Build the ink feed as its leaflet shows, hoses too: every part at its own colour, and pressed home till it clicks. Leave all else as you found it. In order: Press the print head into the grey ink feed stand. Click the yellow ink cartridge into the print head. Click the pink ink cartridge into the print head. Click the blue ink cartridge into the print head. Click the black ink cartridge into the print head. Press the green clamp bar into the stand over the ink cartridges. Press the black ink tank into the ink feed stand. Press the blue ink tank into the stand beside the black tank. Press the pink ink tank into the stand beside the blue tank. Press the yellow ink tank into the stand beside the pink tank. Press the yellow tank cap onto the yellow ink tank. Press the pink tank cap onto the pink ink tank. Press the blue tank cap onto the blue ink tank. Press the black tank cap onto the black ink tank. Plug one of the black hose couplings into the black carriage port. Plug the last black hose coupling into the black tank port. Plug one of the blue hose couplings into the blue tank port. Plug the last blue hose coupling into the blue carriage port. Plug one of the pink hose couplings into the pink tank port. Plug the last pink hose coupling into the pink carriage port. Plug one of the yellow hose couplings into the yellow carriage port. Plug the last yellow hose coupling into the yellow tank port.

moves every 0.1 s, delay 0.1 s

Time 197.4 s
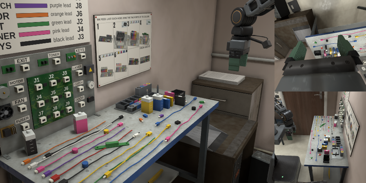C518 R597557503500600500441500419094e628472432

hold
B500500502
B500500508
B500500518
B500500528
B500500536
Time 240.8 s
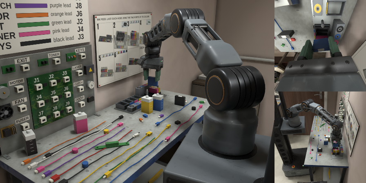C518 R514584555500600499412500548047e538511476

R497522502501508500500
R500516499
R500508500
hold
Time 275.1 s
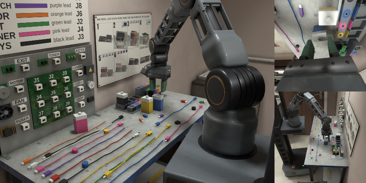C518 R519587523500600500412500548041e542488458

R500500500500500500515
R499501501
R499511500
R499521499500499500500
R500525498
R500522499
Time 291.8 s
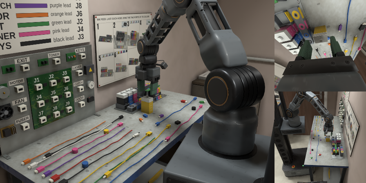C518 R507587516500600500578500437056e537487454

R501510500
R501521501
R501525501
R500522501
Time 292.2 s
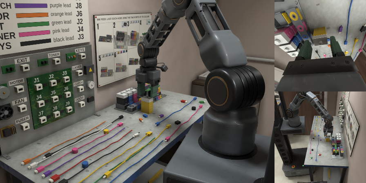C518 R507591516500600500578500437056e537489456

R500513500
hold
hold
hold
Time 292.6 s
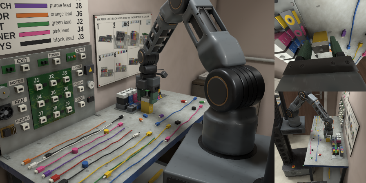C518 R507597516500600500578500437056e535491459

R500500500500500500460
R500500500500500500460
R500500500500500500460
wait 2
R500500500500500500460
R500500500500500500490
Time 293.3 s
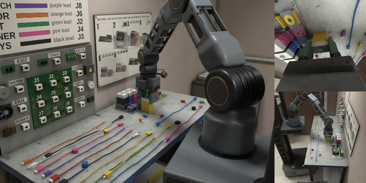C518 R507597516500600500578500437044e535491459

R500500500500500500490
R500497500500500500490
R500485501
R500470502
R498456507
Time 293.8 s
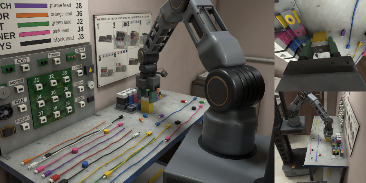C518 R507595516500600500578500437044e536490458

R496450513
R491453526500499500500
R486463537500498500500
R481480546500498500500
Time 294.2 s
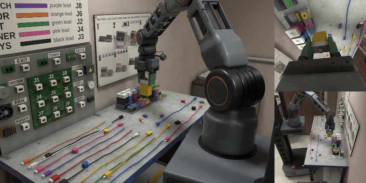C518 R506576522500600500578500438044e538487454

R479495550500498500500
R481510547500498500500
R485521540501498500500
R491528523
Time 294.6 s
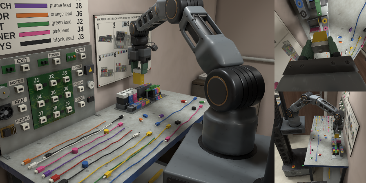C518 R498572542500600499580499440044e532501467

R496531507
R499530499
R500527499
R501518500
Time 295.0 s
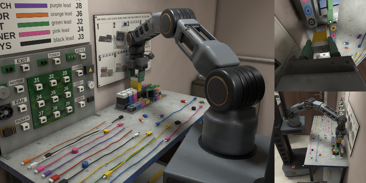C518 R495584547500600500581500441044e530511473

R500508500
hold
hold
hold
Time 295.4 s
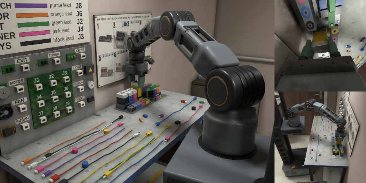C518 R495589547500600500581500441044e529513474

hold
R500501501500499500500
R500503502
R500506501
R500507501
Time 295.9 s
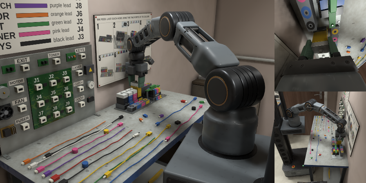C518 R495589548500600500581500442044e529514474

R500505500
hold
hold
hold
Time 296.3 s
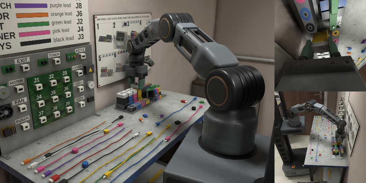C518 R495592548500600500581500442044e529515475

R500507500
R500514501
R500515501
R500510501
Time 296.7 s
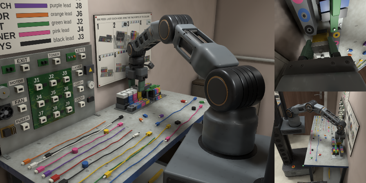C518 R495595548500600500581500442044e529516475

hold
hold
R500505500500500500514
R500505500500500500512
hold
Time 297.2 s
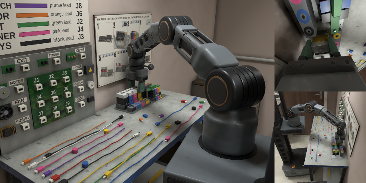C518 R495596548500600500581500442044e529517476

hold
hold
R500499500
hold
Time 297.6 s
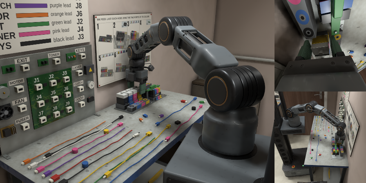C518 R495597548500600500581500442056e529518476

hold
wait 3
R500486500
R500473499
R498468494500504500500
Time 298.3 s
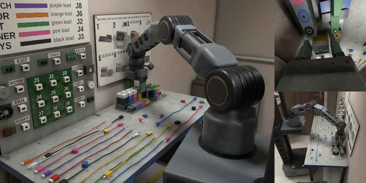C518 R495594548500600500581500442056e529517476

R495474485500509500500
R489481470500518500500
R484489456500527500500
R481495448500534500500
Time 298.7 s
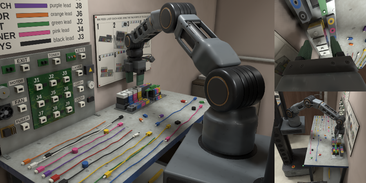C518 R492584539500600500568500427056e529506470

R480498447499536500500
R479499444499537500500
R478500441499538500500
R478499440500538500500
